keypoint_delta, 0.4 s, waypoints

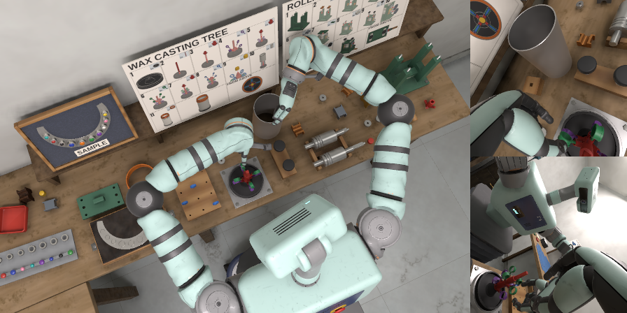R 115 1103 444, -38 87 -32, -19 -42 -89, 17, tips 13 19 104, 13 60 106, 5 37 62. L 24 1211 355, 6 86 -50, 6 -50 -86, 17, tips 12 -18 105, 13 -60 105, 6 -36 62. Base. Camera 1337, 0 96 28, 100 0 0

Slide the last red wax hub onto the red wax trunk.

R501500500501502504499498496t500500500i500500500m500500500 L603489439400521562424507565t500500500i500500500m500500500 B500500500
